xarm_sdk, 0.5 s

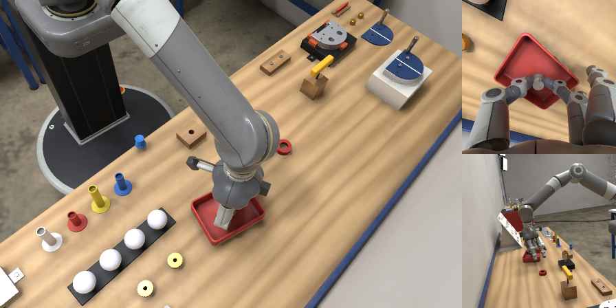R 709 -13 43, 0 0 -100, -46 89 0, 18, tips 0 -23 176, 30 98 176, 0 18 178, -30 95 177. Camera 904 -278 809, -33 40 -86, 66 75 9
arm.set_servo_cartesian([708.9, -12.8, 42.5, -179.9, 0.0, -152.5])
arm.set_gripper_position(102)
arm.move_thumb(0.0, -23.4, 175.7)
arm.move_index(30.3, 97.6, 175.6)
arm.move_middle(0.0, 18.2, 178.4)
arm.move_ring(-30.3, 94.9, 176.7)

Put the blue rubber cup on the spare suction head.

arm.set_servo_cartesian([690.5, -17.1, 86.7, -180.1, 0.0, -153.2])
arm.set_gripper_position(177)
arm.move_thumb(0.0, -29.1, 175.7)
arm.move_index(30.3, 119.9, 161.2)
arm.move_middle(0.0, 26.5, 178.3)
arm.move_ring(-30.3, 115.2, 165.0)
